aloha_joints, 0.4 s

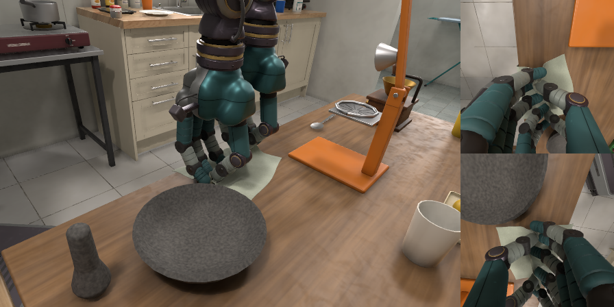R joints 1 73 21 59 -45 61 -113, 854 -22 31, -1 3 -100, -82 57 2, 0, tips 0 -13 230, 37 -5 229, 0 14 236, -37 -8 229. L joints -13 83 -31 33 11 69 139, 930 89 51, -1 1 -100, 70 -71 -2, 0, tips 0 11 229, 37 9 228, 0 -15 236, -37 4 228. Torso joints 80. Camera 863 -561 399, 4 86 -52, 100 -1 7
[-0.234, 1.444, -0.539, 0.581, 0.190, 1.204, 2.422, 0.00, 0.000, 0.011, 0.229, 0.037, 0.009, 0.228, 0.000, -0.015, 0.236, -0.037, 0.004, 0.228, 0.019, 1.272, 0.360, 1.035, -0.788, 1.057, -1.967, 0.00, 0.000, -0.013, 0.230, 0.037, -0.005, 0.229, 0.000, 0.014, 0.236, -0.037, -0.008, 0.229, 0.080]

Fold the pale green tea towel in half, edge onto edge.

[-0.238, 1.434, -0.539, 0.589, 0.189, 1.207, 2.421, 0.00, 0.000, -0.011, 0.218, 0.037, 0.010, 0.228, 0.000, 0.007, 0.227, -0.037, 0.005, 0.228, 0.010, 1.226, 0.355, 1.078, -0.775, 1.058, -1.909, 0.00, 0.000, 0.009, 0.218, 0.037, -0.005, 0.229, 0.000, -0.009, 0.227, -0.037, -0.009, 0.228, 0.080]
